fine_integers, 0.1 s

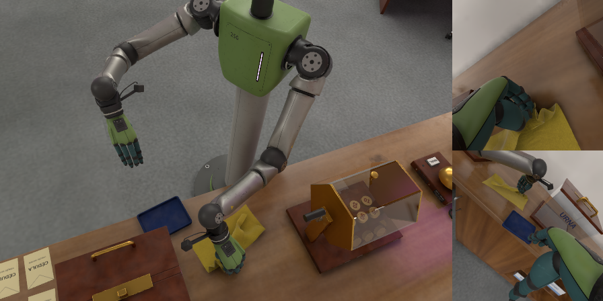R 569 -130 170, 1 0 -100, 39 92 0, 96, tips 15 -12 123, 21 106 124, 4 106 125, -13 107 122, -28 104 102. L 653 331 13, -1 -1 -100, -24 -97 1, 0, tips 15 -47 119, 21 -54 123, 4 -53 122, -13 -56 122, -28 -58 109. Camera 928 447 1094, -49 -29 -82, -59 81 6
56916,-13047,16984,6290,30707,15,9600,1497,-1204,12306,2110,10565,12424,397,10633,12532,-1253,10669,12162,-2812,10436,10222,65279,33111,1311,31067,-3818,-137,0,1500,-4663,11905,2052,-5387,12289,383,-5324,12201,-1277,-5566,12179,-2751,-5758,10930

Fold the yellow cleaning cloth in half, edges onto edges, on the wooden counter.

56950,-13038,16967,6292,30710,12,9600,1492,-1200,12307,2112,10562,12425,393,10631,12533,-1256,10666,12164,-2815,10434,10224,65265,33117,1078,31058,-3823,-175,1287,1505,-3311,12407,2152,-6287,12589,390,-6087,12493,-1277,-6106,12203,-2751,-6298,10930
